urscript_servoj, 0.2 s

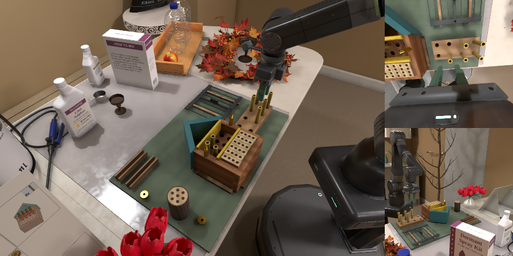R joints 30 18 103 0 58 8, 346 -242 179, 0 1 -100, -62 -78 -1, 30. Torso joints 380. Camera 610 354 671, -3 -69 -73, -100 7 -2
servoj([0.5306, 0.3218, 1.8015, 0.0066, 1.0175, 0.1383])
rq_move(186)
set_torso([0.380])

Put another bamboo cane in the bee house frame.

servoj([0.5406, 0.3600, 1.8372, -0.0017, 0.9458, 0.1324])
